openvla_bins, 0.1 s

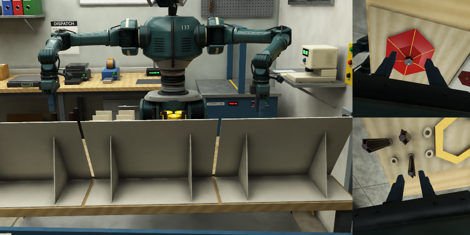R -514 -43 1616, 2 96 28, 5 28 -96, 32. L 349 -25 1614, 1 96 28, 1 28 -96, 62. Base. Camera 597, -1 -96 -28

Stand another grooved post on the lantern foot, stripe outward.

128 134 130 128 129 130 75 128 128 128 128 128 128 145 128 128 128
